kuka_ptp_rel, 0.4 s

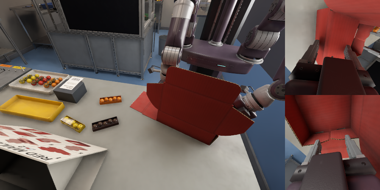R joints -8 34 18 91 0 36 -82, 483 -127 87, 1 0 -100, 100 0 1, 70. L joints 6 28 33 92 63 40 -59, 477 108 86, 15 -56 -82, -2 -83 56, 74. Torso joints 733. Base. Camera 927 -4 527, -64 -36 -68, -49 87 0

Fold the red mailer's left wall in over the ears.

R: PTP_REL {A1 -0.03, A2 0.00, A3 0.00, A4 -0.01, A5 -0.02, A6 0.00, A7 0.05}
R: GRIP(69.4)
L: PTP_REL {A1 -8.11, A2 6.02, A3 -7.70, A4 1.11, A5 -22.96, A6 -10.68, A7 24.70}
L: GRIP(69.4)
